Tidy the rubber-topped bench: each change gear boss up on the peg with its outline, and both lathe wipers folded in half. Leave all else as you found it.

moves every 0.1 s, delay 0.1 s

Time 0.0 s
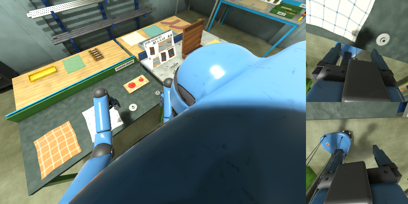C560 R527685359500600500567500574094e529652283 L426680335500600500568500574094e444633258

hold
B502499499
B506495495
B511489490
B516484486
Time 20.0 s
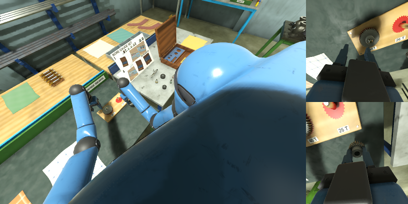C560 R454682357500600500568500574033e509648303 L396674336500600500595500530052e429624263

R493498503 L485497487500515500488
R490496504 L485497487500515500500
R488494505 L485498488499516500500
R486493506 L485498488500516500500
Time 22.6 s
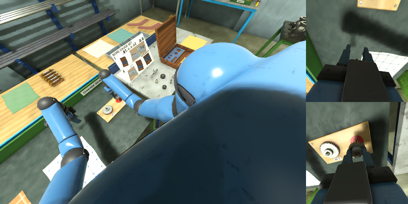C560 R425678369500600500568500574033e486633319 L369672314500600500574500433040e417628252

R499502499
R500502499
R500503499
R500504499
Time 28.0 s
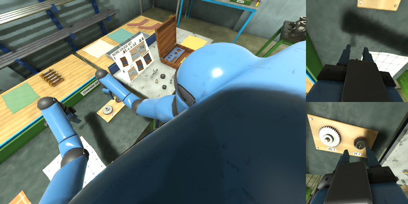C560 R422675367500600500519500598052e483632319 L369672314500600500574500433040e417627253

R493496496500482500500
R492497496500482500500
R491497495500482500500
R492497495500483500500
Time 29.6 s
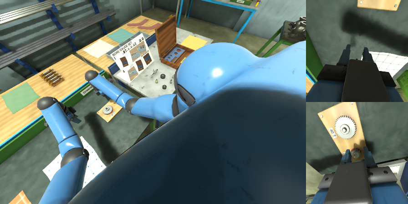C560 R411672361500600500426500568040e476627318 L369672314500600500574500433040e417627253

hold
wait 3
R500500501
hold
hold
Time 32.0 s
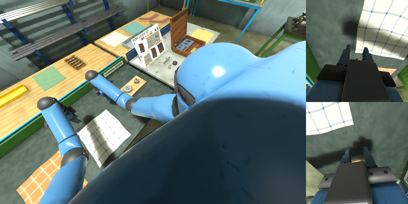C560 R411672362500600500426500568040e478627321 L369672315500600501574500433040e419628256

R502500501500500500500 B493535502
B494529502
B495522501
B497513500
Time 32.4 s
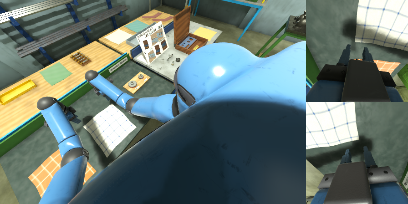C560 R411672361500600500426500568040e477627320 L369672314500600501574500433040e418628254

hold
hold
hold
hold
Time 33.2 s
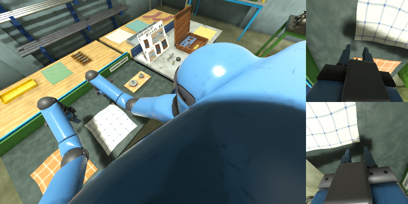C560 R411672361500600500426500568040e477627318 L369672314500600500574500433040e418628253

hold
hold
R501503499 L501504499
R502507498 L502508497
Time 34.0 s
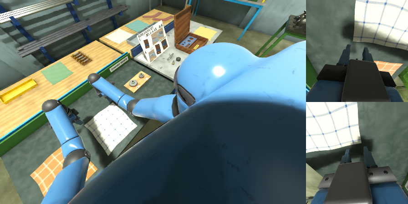C560 R412678360500600500426500568040e478629317 L370678313500600500574500433040e419629251

R503523498 L504523497
R503523497 L502525497
R502522497 L501524499
R502521496 L501522500
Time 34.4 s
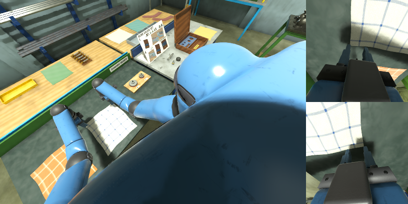C560 R413689359500600500426500568040e479631316 L372689312500600500574500433040e421632249

R502519497 L501520500
R502516499 L501517499
R502513499 L501513499
R501509499 L501509499
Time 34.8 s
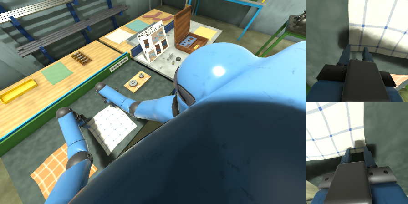C560 R414697358500600500426500568040e480631315 L372698312500600500574500433040e421632249

R500504499 L501504500
R500501500 L500501500
hold
L500499500499500500500
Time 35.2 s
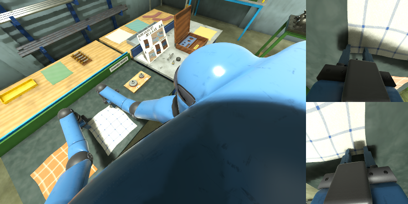C560 R414699358500600500426500568040e480632315 L372700312500600500574500433040e421632249

R500499500
hold
hold
R500501500 L500501499
R500502500 L500502499
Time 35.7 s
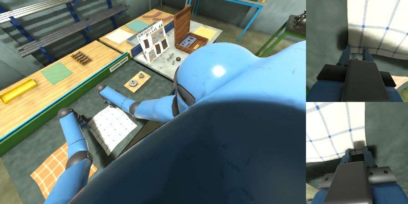C560 R414699358500600500426500568040e480632315 L372699312500600499574500433040e421631249

R500502500 L500503500
R500502500 L500503500
R500502500 L501502500
R500503499 L501503500
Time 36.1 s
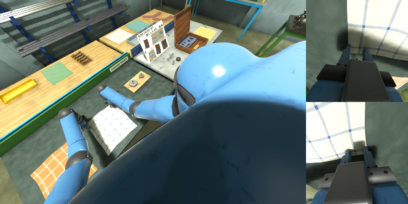C560 R414700358500600500426500568040e480631315 L372700312500600499574500433040e420631250

R500503499
R500503500
R500504500
hold
hold
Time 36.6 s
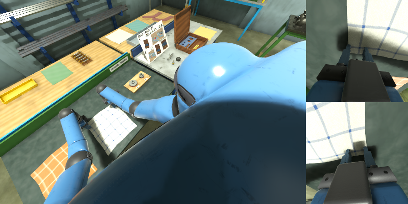C560 R413700359500600500426500568040e479631316 L372701312499600500574500433040e420631250

R500503500500500500490 L500503500500501500490
R500503500500500500490 L500503500500501500490
R500503500500500500490 L501503500500500499490
R500503500500500500490 L500503500500500499490
R500503500499500500490 L500503500500500500490
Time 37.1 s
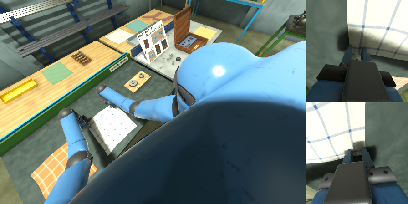C560 R413700359500600500426499568031e479631315 L372701312500600500574500432030e420631250

R500503500499500500490 L500503500500500500490
R501503500500500500490 L500504500500500500490
R501503500500500500490 L500503500500500500490
R500504500500500499490 L501503499500500500490
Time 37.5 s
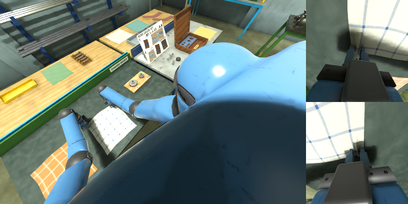C560 R413700359499600500426499568021e480631315 L372701312499600500574501432021e420631250

R500504500500500499494 L500503499499500499492
R500503500500500500494 L500503500499500499494
hold
hold
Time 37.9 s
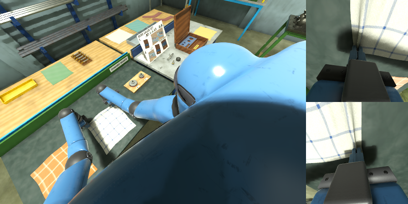C560 R413700359500600501426499568003e479631315 L372701312500600500574500432007e420631250

R501504499
hold
L500504500500500500500
R501503499
L500503500
R501504499
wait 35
R502501499 L501501499
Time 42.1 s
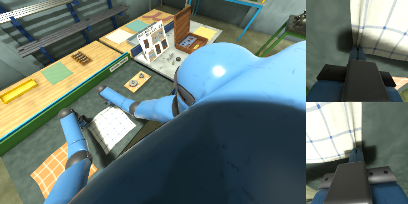C560 R413700359499600501426499568003e480631315 L372701312500600500574500432007e420631250

R503499499500500500500 L502498498501500501500
R503495498501500501500 L503495497502500502500
R504492497501500502500 L504492497502501502500
R504490497502500503500 L504490497502501503500
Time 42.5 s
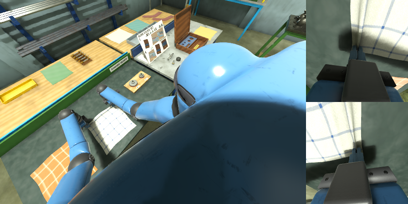C560 R415699357498600501426498568002e482633313 L373699311498600502574503432006e423634247

R505488497503500503500 L505489496503500503500
R506488495503500503500 L505488495503500503500
R506488495503500503500 L505488494503500503500
R507486494503500503500 L506487494503500504500
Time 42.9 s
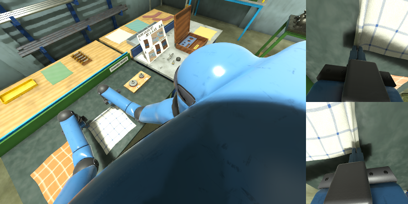C560 R417694356493600506427491567002e487637310 L375694309493600506573509432007e426638243

R508485494504500504500 L507485493503500504500
R509485492504500504500 L509485491504500504500
R510484490504500504500 L510486489504500505500
R511484489504500505500 L511486488504500505500
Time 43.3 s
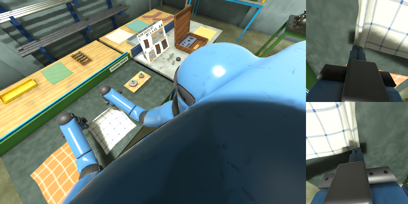C560 R420687353487599511427483567002e494642305 L379687306487598512572518433007e432643236

R512486488505500505500 L512486488505500505500
R513488486505500505500 L514487487505500505500
R514489485505500505500 L515488486505500505500
R516490484505500505500 L517490486505500505500
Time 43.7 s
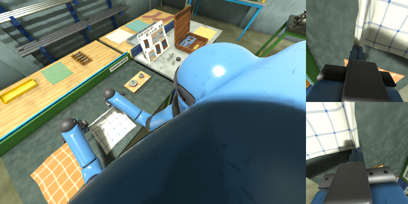C560 R426681347479596519429472565002e503647299 L384681300479596519570528435007e439647228

R518492484505500505500 L519492485505500505500
R519494485505501506500 L519493484505500506500
R520497485505500506500 L518495484505500506500
R519499483505500505500 L517499484505500506500
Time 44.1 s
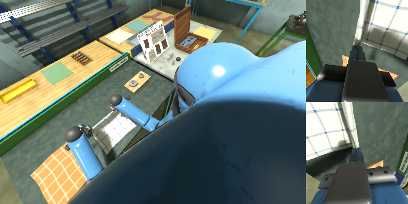C560 R434677340471592526433461563002e515651291 L392678293471592527567540437007e448651216

R518501483505500505500 L517502484505500506500
R518503484505500506500 L516505484505500505500
R517505483505500506500 L516506485505500505500
R516507484505500505500 L516507486505500505500
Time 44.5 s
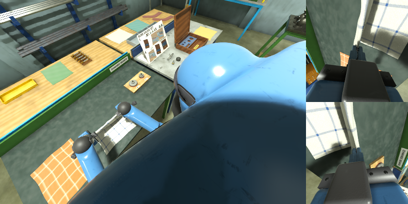C560 R442678332463587533436451559002e530652282 L400679286463587534564550441007e457652202

R516509485505500505500 L515508486505500506500
R515510486505500506500 L514509486505500506500
R514511487505500505500 L513510487505500505500
R512512488505500505500 L512512488505500504500
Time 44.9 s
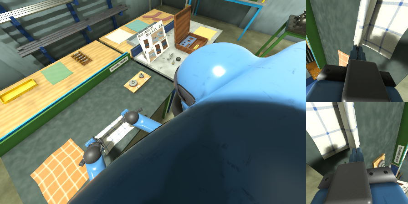C560 R449682326457581540441441555002e546650277 L406683280456580540559560445007e464650187

R511514489504500505500 L511514489504500504500
R510514490504500504500 L510515490504500505500
R508512492504500504500 L508514492504500505500
R507512493503500504500 L508513493503500504500
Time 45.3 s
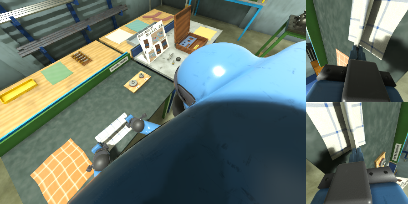C560 R454688321451575545445434551002e558647276 L411689275451574545554567449007e466647175

R506512495503500503500 L507512494503500503500
R505511496502500502500 L505511496
R504510497 L504510496
R503509497 L503508497
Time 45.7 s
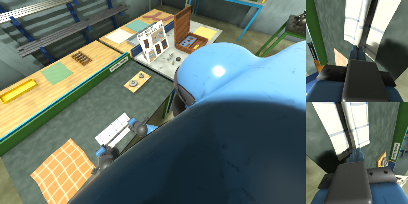C560 R456693319448571548448430548002e564645277 L414694273448571548552571452007e466645169

R503508497 L502508498
R502506498 L502507498
R502505499 L502505498
L501503499
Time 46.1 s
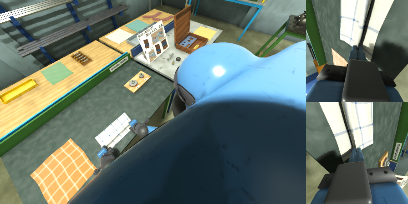C560 R457697318448571548448430548002e566644277 L415697272448571548552571452007e465644168

hold
hold
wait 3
L499500501
hold
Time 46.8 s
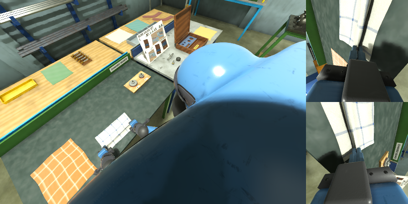C560 R458697318448571548448430548002e566644277 L415698272448571548552571452007e465644168

hold
hold
R500497500 L500497500
R499494500500500500540 L500494500500500500540
R499492500500500500540 L500492500500500500540
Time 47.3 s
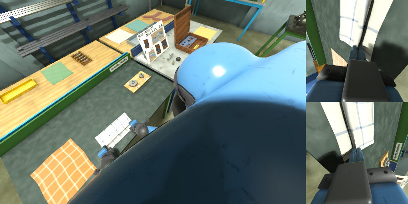C560 R457696318448571548448430548002e566644277 L415697272448571548552571452007e465644168

R500491500500500500540 L501490499500500500540
R501491499500500500540 L501490499500500500540
R501491499500500500540 L502491498500500500540
R502493499500500500539 L503492497500500500527
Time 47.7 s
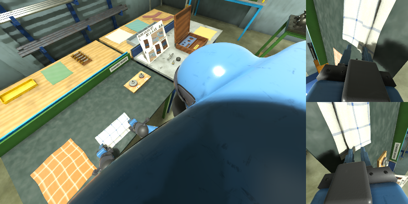C560 R457693318448571548448430548031e566644277 L415694272448571548552571452043e465644167

R502493498 L503493497
R502495497 L502495498
R502497498 L502498499
R501498499
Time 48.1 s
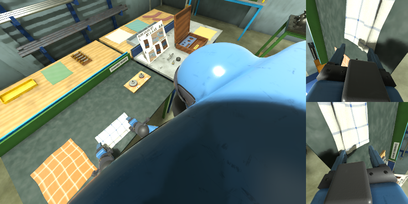C560 R458690317448571548448430548070e567643278 L416691271448571548552571452070e465643165

hold
hold
R499500500497500497460 L500499500497500497460
R499500500494500494460 L499499501494500494460
